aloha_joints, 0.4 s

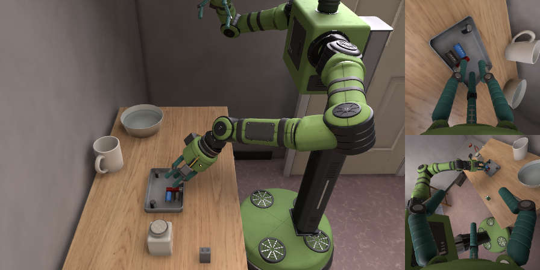R joints 60 33 -15 123 -77 88 4, 392 -48 376, 12 88 -45, 98 -19 -11, 102. L joints 101 79 -122 114 -132 41 147, 526 381 62, 64 1 -76, 76 0 64, 26. Torso joints 830. Camera 448 985 715, 0 -77 -63, -100 1 0
[1.760, 1.385, -2.131, 1.985, -2.305, 0.711, 2.557, 0.25, 1.052, 0.580, -0.259, 2.142, -1.348, 1.531, 0.073, 1.00, 0.830]

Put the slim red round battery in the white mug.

[1.640, 1.329, -2.086, 1.920, -2.382, 0.659, 2.629, 0.25, 1.051, 0.580, -0.258, 2.143, -1.347, 1.531, 0.072, 1.00, 0.830]
